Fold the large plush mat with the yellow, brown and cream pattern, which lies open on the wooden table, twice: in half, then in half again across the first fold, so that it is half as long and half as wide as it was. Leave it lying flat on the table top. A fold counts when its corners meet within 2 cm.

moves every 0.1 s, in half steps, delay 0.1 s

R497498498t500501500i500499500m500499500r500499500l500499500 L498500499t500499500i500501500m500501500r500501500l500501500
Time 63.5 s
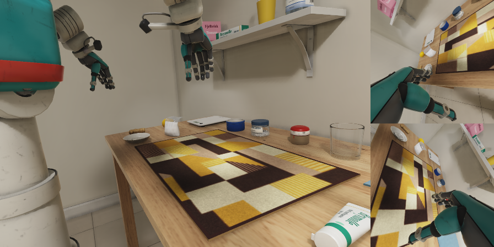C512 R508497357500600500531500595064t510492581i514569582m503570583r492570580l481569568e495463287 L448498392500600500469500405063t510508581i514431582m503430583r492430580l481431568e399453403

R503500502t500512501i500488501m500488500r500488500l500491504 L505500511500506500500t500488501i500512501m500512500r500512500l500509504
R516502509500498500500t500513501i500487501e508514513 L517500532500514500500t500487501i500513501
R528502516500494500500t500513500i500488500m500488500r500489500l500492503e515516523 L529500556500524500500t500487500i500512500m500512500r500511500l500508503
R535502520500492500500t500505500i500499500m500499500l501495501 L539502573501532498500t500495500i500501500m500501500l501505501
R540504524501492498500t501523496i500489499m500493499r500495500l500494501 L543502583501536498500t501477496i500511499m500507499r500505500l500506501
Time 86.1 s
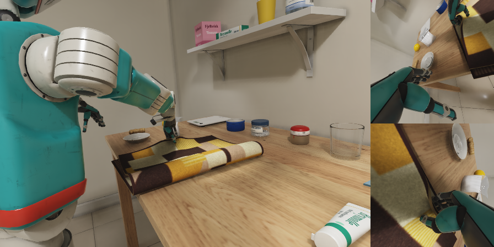C512 R487554442533592480461532586032t510513583i515554583m503556583r492555581l480555573e480505382 L420532430500600500452500412063t510507581i514430582m503430583r492430580l481431567e364511393

Rt500496500i499502500r500504499l501503499
Rl501502499
Rt500503500l500502499
Ri500499500
R496494499506500502500
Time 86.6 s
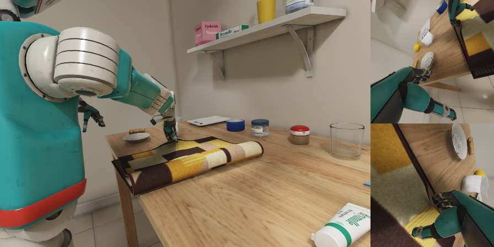C512 R487554442533592480461532586052t510500582i513562583m503562583r492562580l482562571e480505382 L420532430500600500452500412063t510507581i514430582m503430583r492430580l481431567e364511393

R489488512514498508500t500497500i500502500m500502500r500502500l500502499
R486476519523496512500t500492500i500508500m500508500r500506500l500506497
R488462516528496516500t500492499r500506500
R495438504531504518500r500506500
R500418493529512518500
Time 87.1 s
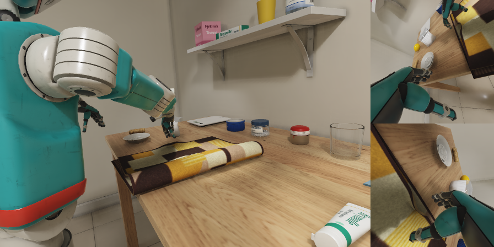C512 R484550447526596494457517589064t510494582i514568582m503568583r492567580l482567568e483507381 L420532430500600500452500412063t510507581i514430582m503430583r492430580l481431567e364511393

R506426485523522516500
R511452481514528515500
R526478472506532512500
R541488461502534511500
R559492446499536509500
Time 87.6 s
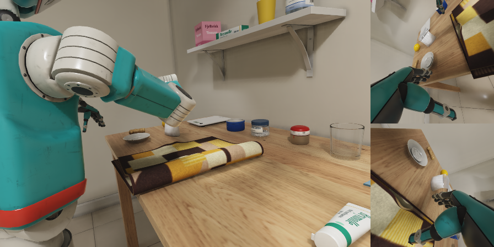C512 R488536443513599507478496598064t510492581i514569582m503570583r492570580l482569567e495512373 L420532430500600500452500412063t510507581i514430582m503430583r492430580l481431567e364511393

R573494437497538510500
R582494431497538510500
R585494431499536509500e548500444
R585496433499536509500
R583498439497536510500
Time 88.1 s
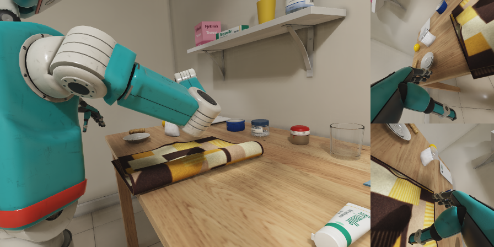C512 R505534429506600502509497600064t510492581i514569582m503570583r492570580l482569567e507515359 L420532430500600500452500412063t510507581i514430582m503430583r492430580l481431567e364511393

R575498448497536508500
R565500458499538504500
R559504466500538503500
R555506468499538502500
R552510469498538499500
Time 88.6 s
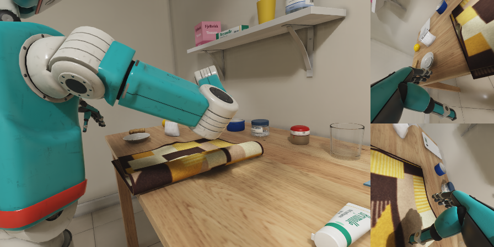C512 R525535416500600501544500590064t510492581i514569582m503570583r492570580l482569567e514514348 L420532430500600500452500412063t510507581i514430582m503430583r492430580l481431567e364511393

R551514470500538500500
R550518472501538498500
R549522474501538498500
R544522477500536500500
R538522481500532500500
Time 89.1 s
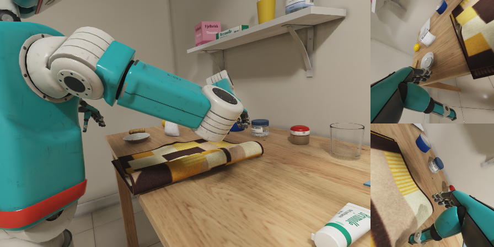C512 R539540409500600501572500570064t510492581i514569582m503570583r492570580l482569567e515514344 L420532430500600500452500412063t510507581i514430582m503430583r492430580l481431567e364511393

R529518487498528499500
R521514488498522499500
R510508493500514500500
R504504495
hold
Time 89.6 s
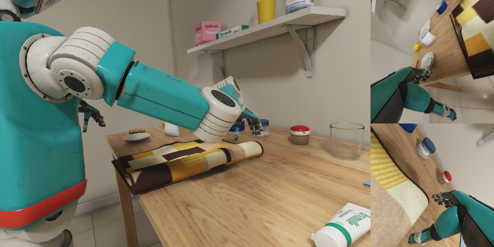C512 R545544407500600500584500555064t510492581i514569582m503570583r492570580l482569567e514515345 L420532430500600500452500412063t510507581i514430582m503430583r492430580l481431567e364511393

hold
R500520497501498498500
R502544497
R502554497
R498554499
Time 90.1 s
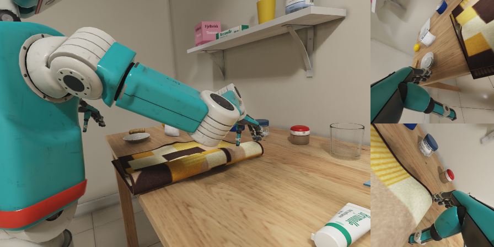C512 R546550407500600500583500555064t510492581i514569582m503570583r492570580l482569567e513517345 L420532430500600500452500412063t510507581i514430582m503430583r492430580l481431567e364511393

R497546498
R497536498
R497518498
R497502498
R491470491
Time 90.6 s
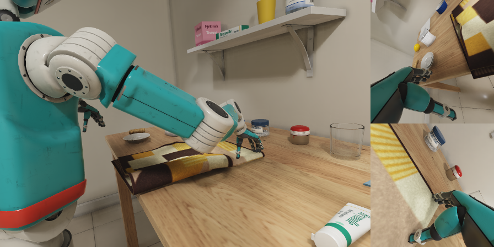C512 R545558407501600501583499555064t510493581i513569582m503570583r493571580l482569567e511520346 L420532430500600500452500412063t510507581i514430582m503430583r492430580l481431567e364511393

R481440486t500499500r498498501
R456442476497500498500
R435462467491500496500e511494468
R422480461489500495500
R422496461489500495500r501501500
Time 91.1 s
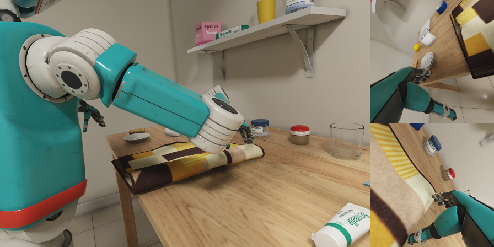C512 R536548402503600497583499555064t510492581i513569582m503570583r491570581l482569567e513518340 L420532430500600500452500412063t510507581i514430582m503430583r492430580l481431567e364511393

R435528467
R453554476
R475556487500500500500
R490540493
R497520498
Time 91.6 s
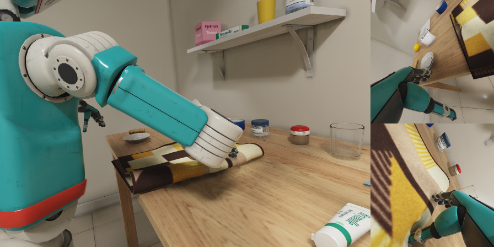C512 R524556396505600493583500555064t510492581i513570582m503570583r492571580l482569567e512522334 L420532430500600500452500412063t510507581i514430582m503430583r492430580l481431567e364511393

R497502498
R490468493r499499500
R481440486498500499500
R458442477492500494500
R438464470483500490500
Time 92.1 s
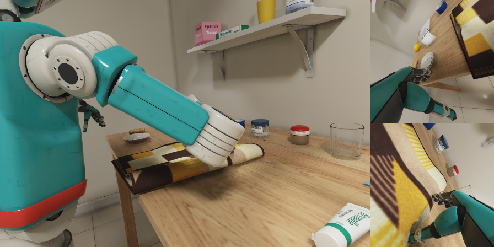C512 R522553395505600493583499555064t510493581i513570582m503570583r492570580l482569567e512521334 L420532430500600500452500412063t510507581i514430582m503430583r492430580l481431567e364511393

R431482470479500488500
R430492471481500489500e497498532
R440512471487500491500e507484527
R453544473492500494500e500498510
R470558480
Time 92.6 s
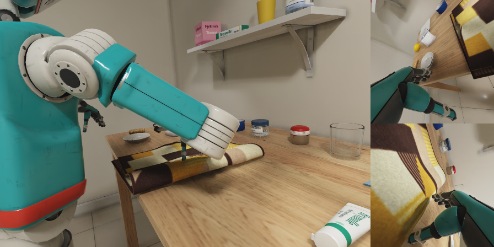C512 R506549387515597479583499556064t510492581i513569582m503570583r492570580l482569567e512521339 L420532430500600500452500412063t510507581i514430582m503430583r492430580l481431567e364511393

R485550489
R494532495
hold
R497492498i501500500
R492468494
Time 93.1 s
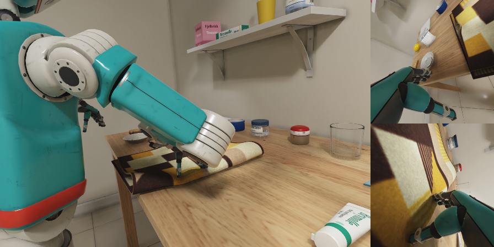C512 R502559385516596477583500556064t510492581i513570582m503571582r492570580l482569567e510524338 L420532430500600500452500412063t510507581i514430582m503430583r492430580l481431567e364511393

R486452495502498501500m500499500e526456529
R480452493i500499501e541418549
R475468487494500498500e533404566
R471482482489502495500e513416571
R470488480489502492500e496432571
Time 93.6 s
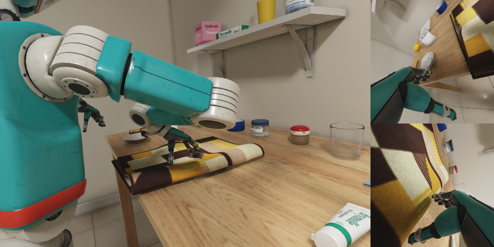C512 R497550383516596475583500556064t510492581i514569582m503570583r492570580l482569567e516511346 L420532430500600500452500412063t510507581i514430582m503430583r492430580l481431567e364511393

R462490480487502491500e480442575
R447492474481500489500e457448590
R438500470478500486500e435460596
R442530471485500489500e431490578
R458556477e440516553
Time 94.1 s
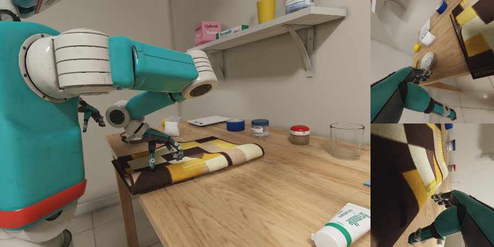C512 R486548378524590463583500556064t510492581i514568583m503570583r492570580l482569567e508496367 L420532430500600500452500412063t510507581i514430582m503430583r492430580l481431567e364511393

R477556484e462518529
R493538493
R500518497i500502499
hold
hold
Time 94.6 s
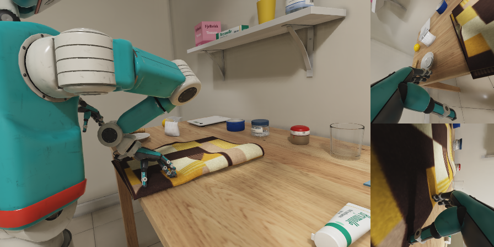C512 R481559375526588461583500556064t510492581i513568582m503570583r492570580l482569567e499500375 L420532430500600500452500412063t510507581i514430582m503430583r492430580l481431567e364511393

R500496500i501502499
R500476503i501503499
R500454507t501507501i501498500m500494500r500494500l500496502
R504446518503494502500t500515501i500490500m500488500r500488500l500491504
R510452530507486507500m500488500r500488500
R520464544512480511500t500511500i500491499m500488500r500489500l500490503
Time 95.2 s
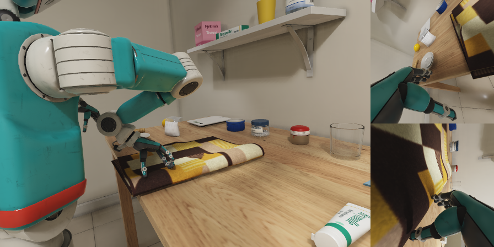C512 R481551377526589462582500557057t510498582i514565584m503564583r492565580l482565569e501495374 L420532430500600500452500412063t510507581i514430582m503430583r492430580l481431567e364511393

R527478554515474513500t500504499m500495500r500495500
R533486566515472516500t500503500i500495500m500496500r500496500e531464468
R536490573515472516500t501513498i500493500m500497500l500498500
R537492579518472516500t500501500i500497500m500499500
R537494581517472515500e526508467 Le504502501
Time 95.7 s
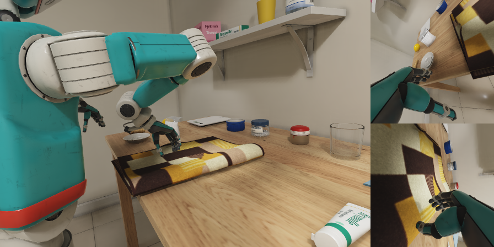C512 R488546393521595478568502574033t510511582i514553583m503553583r492554580l482555572e509485367 L420532430500600500452500412063t510507581i514430582m503430583r492430580l481431567e364511393

R536498583514472515500
R535502582511472515500
R532510582510470517500
R529518583508470516500t500499500
R527522579507472515500
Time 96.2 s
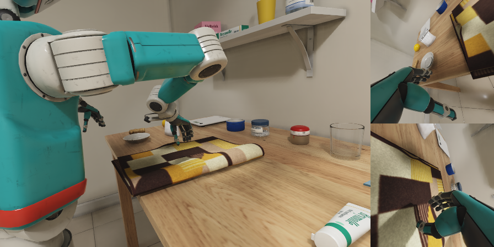C512 R496546415511599493547501588034t510510582i514553583m503553583r492553580l482554572e513487362 L420532430500600500452500412063t510507581i514430582m503430583r492430580l481431567e364511393

R526524570507476515500e476520530
R521520557506480512500e473516530
R514516542504484508500
R506508522504492505500
R501502506
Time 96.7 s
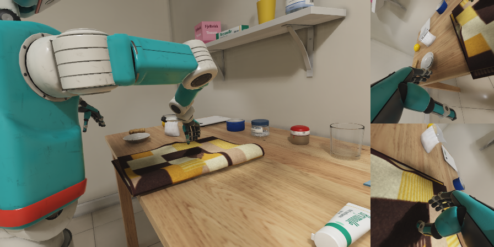C512 R503552433501600499527501596034t510509582i514553583m503553583r492553580l482554572e508491368 L420532430500600500452500412063t510507581i514430582m503430583r492430580l481431567e364511393

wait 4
R499500494
hold
hold
hold
R498504496
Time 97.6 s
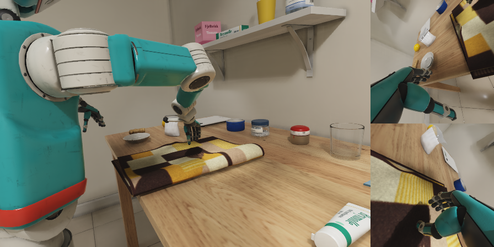C512 R503552434500600500527500596034t510509582i514553583m503553583r492553580l482554572e507492369 L420532430500600500452500412063t510507581i514430582m503430583r492430580l481431567e364511393

R498514496
R498522496
R498524496
R498520496
R499514494
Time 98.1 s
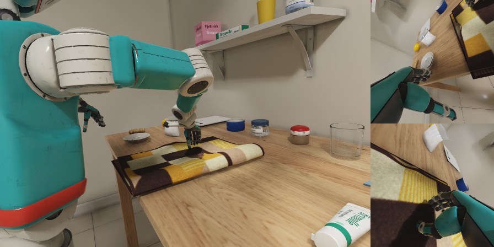C512 R503557434499600500527500596034t510509582i514553583m503553583r492553580l482554572e506495369 L420532430500600500452500412063t510507581i514430582m503430583r492430580l481431567e364511393

R498508496
R498504496
R498502496
hold
R497502498
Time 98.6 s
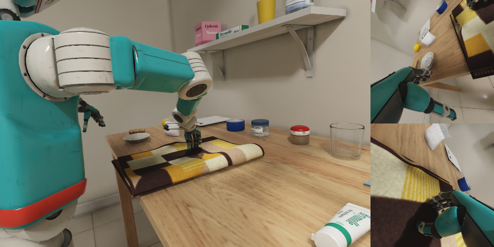C512 R503559434500600500526500596034t510509582i514553583m503553583r492553580l482554572e506497370 L420532430500600500452500412063t510507581i514430582m503430583r492430580l481431567e364511393

R496502502
R491500509
R488500513
R485500514
R487500511t502502501i500502501
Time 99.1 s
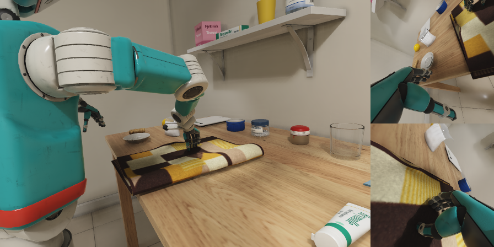C512 R501559436500600500527500596035t509507582i514551582m503552582r492553580l482554572e503497372 L420532430500600500452500412063t510507581i514430582m503430583r492430580l481431567e364511393

R491500506m500501501
Rt502503501
Rt503504500i501503500
Ri501504500
hold
Rm500502500
R496500499t503504499
R495500504
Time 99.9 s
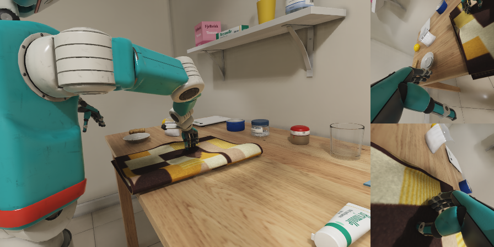C512 R500559438500600500527500596035t509508582i514552583m503552583r492553580l482554572e501498373 L420532430500600500452500412063t510507581i514430582m503430583r492430580l481431567e364511393

R494500505t504504499i501504499
R494500505t503503500
hold
R497500498i501503500
hold
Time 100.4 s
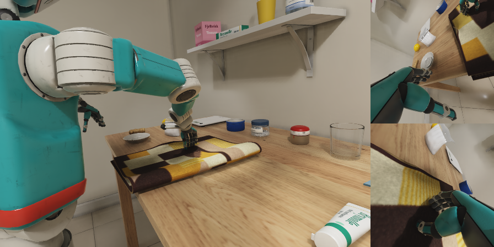C512 R499559440500600500527500596034t511509582i514554582m502552582r492553580l482554572e499499374 L420532430500600500452500412063t510507581i514430582m503430583r492430580l481431567e364511393

hold
R497474493t501502500i500501501
R492450487t501496501i500507501m501509501r500506500l500505500
R479442465504496498500t499489500i499509500m500512500r500510500l500509498
R463448439510492497500i499506500m500508500l500508498
R450460419511492498500t498492499
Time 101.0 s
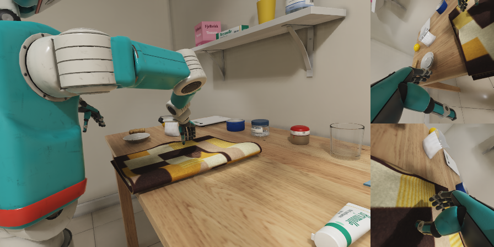C512 R497552437500600501526499597044t511507583i515561583m503560583r492558581l481560572e504493372 L420532430500600500452500412063t510507581i514430582m503430583r492430580l481431567e364511393

R442474413511492498500t499496500
R437484413508494499500
R436488414508494499500e520500472
R433492415510492497500e508508486
R430494420511492498500e502514497
